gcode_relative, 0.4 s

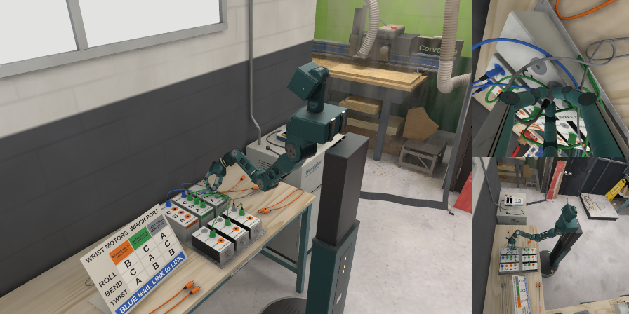R 619 -8 140, 9 47 -88, -93 -28 -24, 14, tips 0 -15 152, 11 6 152, -15 9 152. Base. Camera -558 1183 1252, 56 -67 -48, -78 -63 -2

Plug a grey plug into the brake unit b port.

G91 G1 X-0.5 Y-0.8 Z0.3 A0.0 B0.0 C0.0 S21.4
M100 (thumb) 0.0 -4.4 -0.2
M100 (index) 3.3 1.8 -0.6
M100 (middle) -4.2 2.3 -0.5
